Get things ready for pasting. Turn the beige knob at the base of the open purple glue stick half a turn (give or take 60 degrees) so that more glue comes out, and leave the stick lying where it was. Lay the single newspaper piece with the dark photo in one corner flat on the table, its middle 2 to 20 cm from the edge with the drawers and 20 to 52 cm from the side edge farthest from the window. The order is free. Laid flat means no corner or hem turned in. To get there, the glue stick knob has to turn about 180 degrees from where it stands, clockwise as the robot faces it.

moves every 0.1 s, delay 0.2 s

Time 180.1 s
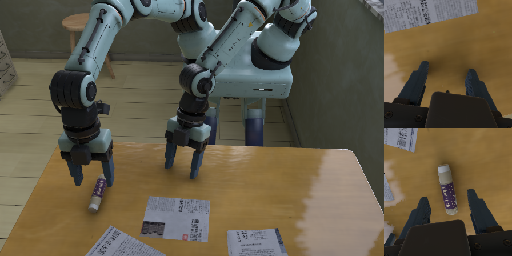C540 R445641370500600491400501505060e462566446 L493652388483594470412500547060e551556446

L499491496
L499482491
L497474478497499501500
L496474466494499502500
L495481455492498504500
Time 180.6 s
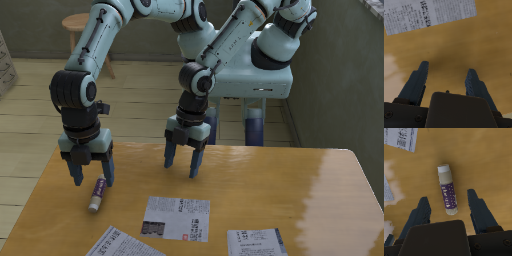C540 R445641370500600491400501505060e462566446 L493648386483594470412499547060e552556446

L495489449491498504500
L496502448491498504500
L496511451491499504500
L497517461492499504500
L497517473494499503500
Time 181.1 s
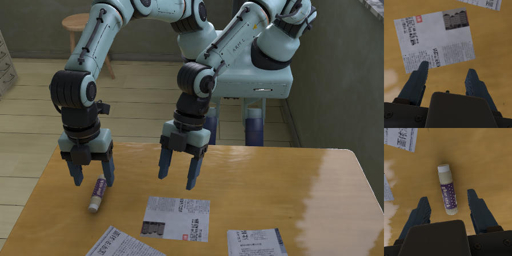C540 R445641370500600491400501505060e462566446 L490642366480589459411500545060e550566441

L498512486
hold
L500501498499500500500
L500500500
hold
